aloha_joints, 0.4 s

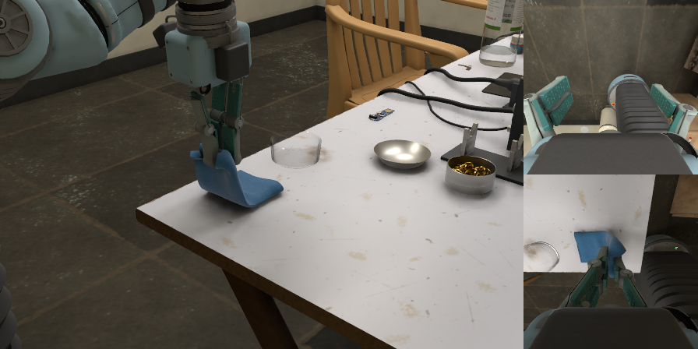R joints 12 30 97 31 -104 96, 371 -360 78, 7 -1 -100, -100 4 -7, 8. L joints 67 0 46 0 -113 0, 552 212 250, 0 0 -100, 0 -100 0, 120. Torso joints 332. Camera -106 -857 395, 66 59 -45, 67 -74 0
[1.174, 0.000, 0.802, -0.002, -1.975, -0.001, 1.00, 0.211, 0.526, 1.690, 0.533, -1.819, 1.674, 0.07, 0.332]

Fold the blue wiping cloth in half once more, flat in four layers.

[1.174, -0.001, 0.802, -0.001, -1.976, -0.001, 1.00, 0.455, 0.438, 1.439, 0.408, -1.937, 1.552, 0.04, 0.332]
